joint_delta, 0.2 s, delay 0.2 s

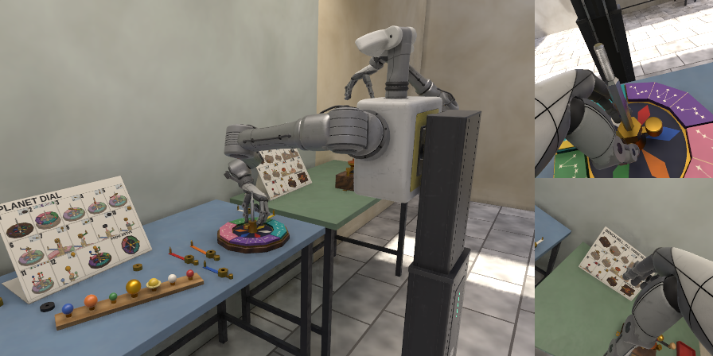R joints -9 90 58 122 98 -100 31, 408 -526 521, 0 0 -100, 100 0 0, 104, tips 9 -10 133, 25 112 135, 7 113 135, -11 113 131. L joints 82 17 -94 64 123 -97 -104, 561 65 71, -8 35 -93, 98 19 -2, 40, tips 14 -23 134, 26 -80 136, 7 -79 136, -11 -43 69. Torso joints 791. Base. Camera -341 1113 611, 60 -76 -26, -79 -62 -1

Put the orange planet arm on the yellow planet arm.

R500499501500500499500500 L550535508567528475509504t500502500i499499500m500498500r500500503
